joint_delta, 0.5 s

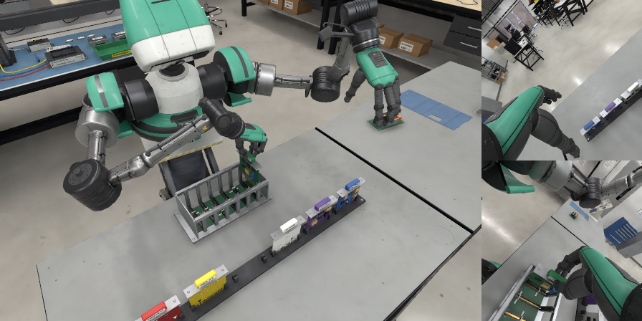R joints 92 18 -71 114 94 -70 -5, 310 131 180, -1 1 -100, -16 99 1, 9, tips 15 34 124, 24 58 126, 6 58 125, -10 43 56, -22 42 51. L joints 84 58 -20 100 67 -115 22, 480 360 366, 0 0 -100, -100 0 0, 96, tips 15 12 123, 21 -106 124, 4 -106 125, -13 -107 122, -28 -104 102. Torso joints 222. Camera 911 -172 773, -67 31 -68, 43 90 -2

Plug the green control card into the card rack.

R490502489503488505498491t503515495i498492497m500492496r500500500l501499501
